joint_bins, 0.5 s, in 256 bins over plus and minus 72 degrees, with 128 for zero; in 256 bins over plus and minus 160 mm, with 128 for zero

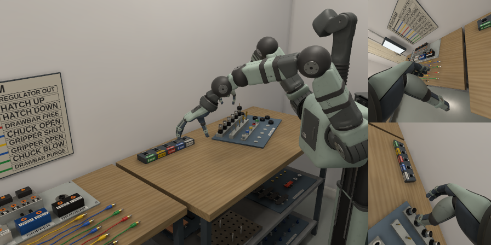R joints 147 11 -79 109 -60 -10 -18, 366 -535 1091, 0 1 -100, 95 -30 0, 48, tips 13 8 105, 20 68 105, 5 70 105, -9 34 56. L joints 153 1 32 91 32 -26 0, 570 71 1156, 0 0 -100, -100 0 0, 81, tips 13 10 103, 18 -89 104, 3 -89 105, -11 -90 102. Torso joints 741. Base. Camera 594 1081 1579, 1 -94 -35, -100 0 -3

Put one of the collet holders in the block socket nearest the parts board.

125 160 126 99 143 131 144 138 128 129 128 128 128 128 128 128 128 128 128 128 128 128 128 128 128 128 128 255 128 128 128 128 128 128 128 128 128 128 128 128 128 128 128 128
